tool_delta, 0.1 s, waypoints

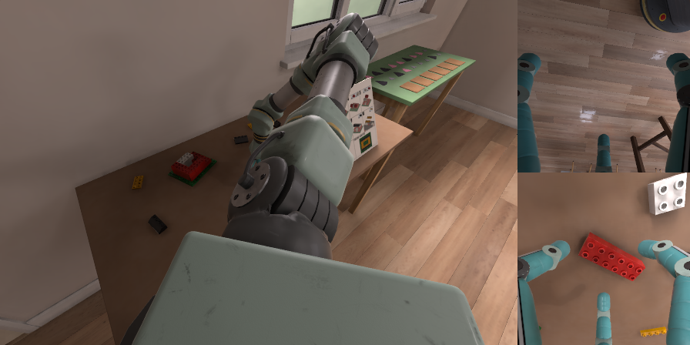R 13 589 557, 0 100 0, 25 0 -97, 86, tips 0 -51 146, 44 26 147, -44 25 146. L -157 317 -667, 0 100 0, 21 0 98, 142, tips 0 82 147, 71 -41 147, -71 -41 147. Base. Head -78 47. Camera 1403, 0 73 68, 100 0 0

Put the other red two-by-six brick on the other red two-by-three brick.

R501501533500500501501t500499500i500500500m500500500 L501500500 B501500500 E501500
